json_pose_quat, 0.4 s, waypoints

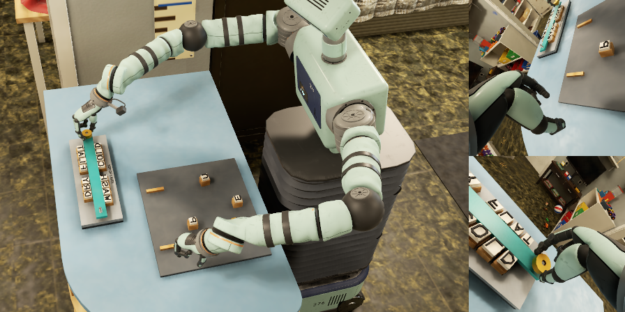R 742 -152 58, 1 0 -100, 100 5 1, 7, tips -1 25 104, 27 51 105, 5 38 58. L 556 379 105, 0 0 -100, -74 67 0, 27, tips 12 -12 104, 13 -67 105, 5 -36 62. Base. Camera 764 1157 1308, -25 -65 -72, -96 28 8
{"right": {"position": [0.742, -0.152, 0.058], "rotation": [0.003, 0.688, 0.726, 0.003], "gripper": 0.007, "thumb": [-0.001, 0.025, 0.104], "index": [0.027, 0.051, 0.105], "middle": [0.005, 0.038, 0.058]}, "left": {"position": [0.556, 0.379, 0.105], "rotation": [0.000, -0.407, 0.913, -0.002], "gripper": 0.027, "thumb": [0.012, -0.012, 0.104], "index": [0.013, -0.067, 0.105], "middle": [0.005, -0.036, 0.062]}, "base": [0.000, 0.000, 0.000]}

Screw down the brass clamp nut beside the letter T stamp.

{"right": {"position": [0.743, -0.152, 0.058], "gripper": 0.000, "thumb": [0.008, 0.031, 0.103], "index": [0.020, 0.046, 0.103], "middle": [0.005, 0.038, 0.057]}, "left": {"index": [0.013, -0.068, 0.105], "middle": [0.005, -0.037, 0.062]}}
